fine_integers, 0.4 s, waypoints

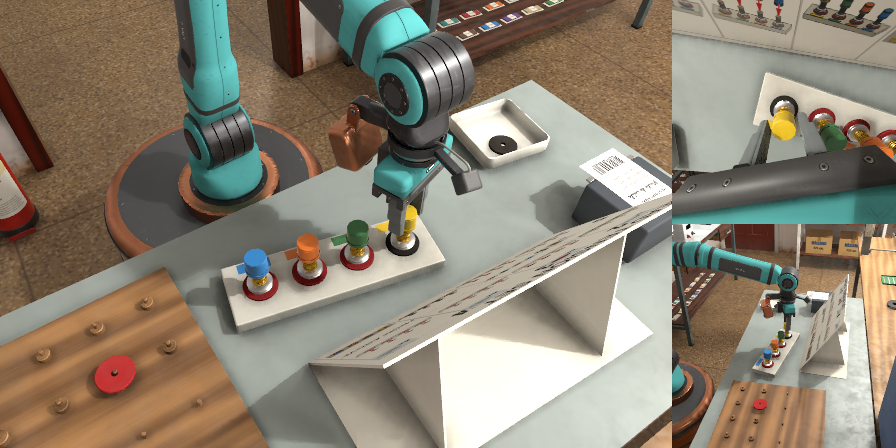R 664 -221 85, 0 0 -100, -9 -100 0, 39. Camera 866 -693 664, -36 54 -76, 83 55 -1
66408,-22087,8484,-31360,1367,-2,3861

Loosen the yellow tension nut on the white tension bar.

66336,-22091,8468,-31361,1370,-5,0
